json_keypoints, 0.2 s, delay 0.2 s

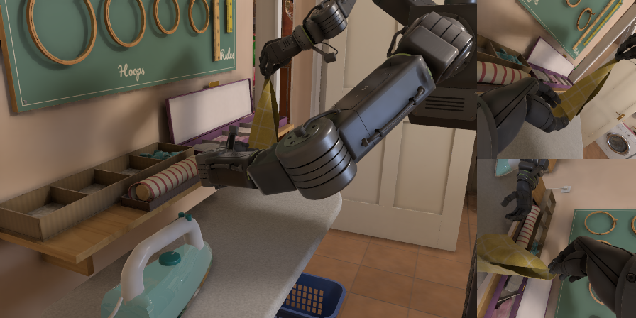R 478 24 1249, 62 -35 -71, 49 87 0, 0, tips 12 39 105, 18 42 105, 5 40 106, -10 38 102, -24 40 92. L 463 147 1079, -37 -92 -15, -93 37 0, 27, tips 13 -20 105, 17 -59 105, 3 -59 105, -11 -60 102, -23 -61 91. Base. Camera -9 1013 1366, 48 -82 -30, -86 -50 0
{"right": {"points": [404.1, 66.1, 1333.6, 473.1, 15.3, 1249.0, 482.9, 32.7, 1248.9], "thumb": [12.4, 39.1, 104.7], "index": [18.1, 41.9, 105.4], "middle": [4.8, 40.5, 106.1], "ring": [-10.2, 37.8, 102.4], "little": [-23.6, 40.2, 91.6]}, "left": {"points": [507.3, 256.6, 1097.0, 441.4, 155.2, 1078.9, 484.7, 137.8, 1078.9], "thumb": [12.6, -19.7, 104.5], "index": [17.4, -58.7, 105.3], "middle": [3.3, -59.2, 105.3], "ring": [-10.6, -59.5, 102.1], "little": [-23.1, -61.4, 91.5]}, "base": [0.0, 0.0, 0.000]}

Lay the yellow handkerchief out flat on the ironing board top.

{"right": {"points": [388.9, 59.9, 1339.5, 459.2, 11.1, 1254.9, 468.6, 28.8, 1254.8], "thumb": [15.0, 61.1, 94.7], "index": [16.0, 28.2, 99.1], "middle": [4.3, 32.9, 101.8], "ring": [-10.1, 38.6, 102.3], "little": [-23.5, 41.0, 91.6]}, "left": {"points": [525.5, 224.6, 1066.7, 448.9, 129.3, 1065.7, 490.1, 107.6, 1065.6], "thumb": [12.4, -19.3, 104.5], "index": [17.4, -59.3, 105.4], "middle": [3.3, -59.1, 105.3], "ring": [-10.6, -59.5, 102.2], "little": [-23.1, -60.8, 91.5]}, "base": [-0.1, -0.1, 0.000]}
